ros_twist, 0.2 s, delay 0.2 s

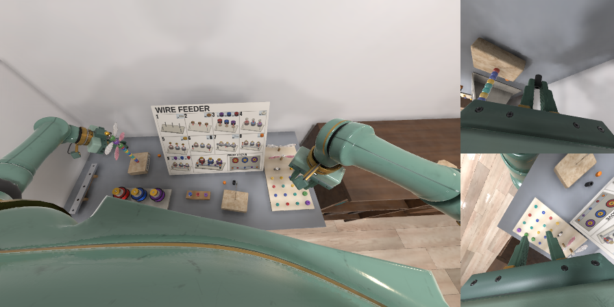R 317 -161 193, 0 0 -100, 42 91 0, 36. L 388 568 67, 38 -43 -82, 74 67 0, 13. Base. Head 12 59. Camera 107 14 639, 50 11 -86, 21 -98 0

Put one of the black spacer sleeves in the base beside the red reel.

right_twist: {linear: {x: 0.000, y: 0.000, z: 0.000}, angular: {x: 0.00, y: 0.00, z: 0.00}}
right_gripper: {position: 0.035}
left_twist: {linear: {x: -0.093, y: -0.028, z: 0.012}, angular: {x: 0.00, y: 0.01, z: -0.35}}
left_gripper: {position: 0.000}
cmd_vel: {linear: {x: 0.000, y: 0.000}, angular: {z: 0.00}}
head: {pan: 0.00, tilt: 0.00}
